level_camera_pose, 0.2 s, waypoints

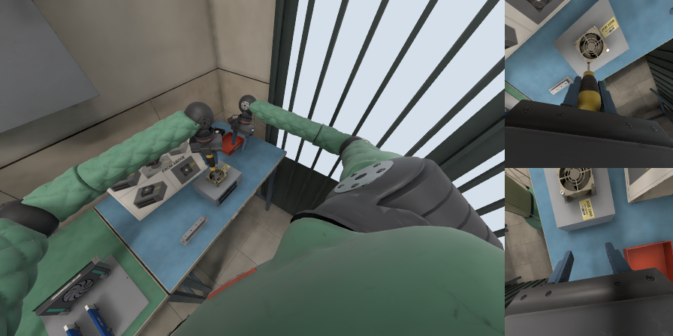R -71 606 654, -25 91 -34, -81 0 58, 60. L -167 512 460, -1 100 0, 99 1 10, 29. Base. Head -38 50. Camera 769, 0 77 64, 100 0 0
R482652414475591466419500558060 L458628365499600500599501510029 B500500500 E500500

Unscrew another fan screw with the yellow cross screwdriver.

R482651414 L458629365500600500591500542000 E502500
